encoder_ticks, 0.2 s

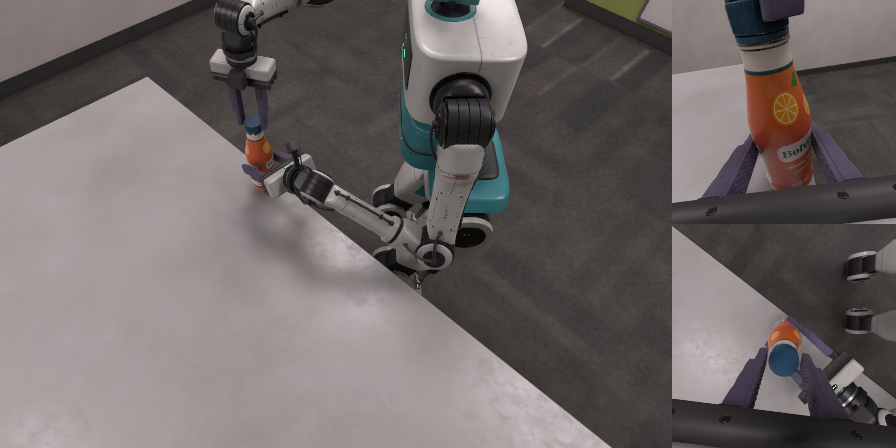R joints 95 -7 -76 60 -94 104 169, 490 78 237, 1 1 -100, -98 22 -1, 46. L joints -2 14 -10 119 47 -55 148, 496 73 90, 65 -64 -41, -70 -71 0, 66. Torso joints 330. Camera 254 897 996, 3 -57 -82, -100 -5 0
3123,1968,1187,2729,982,3226,3975,46,2021,2213,1938,3407,2578,1421,3737,66,330

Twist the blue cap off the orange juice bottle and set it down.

3127,1965,1173,2718,997,3220,3986,41,2019,2213,1938,3408,2580,1424,3735,57,332
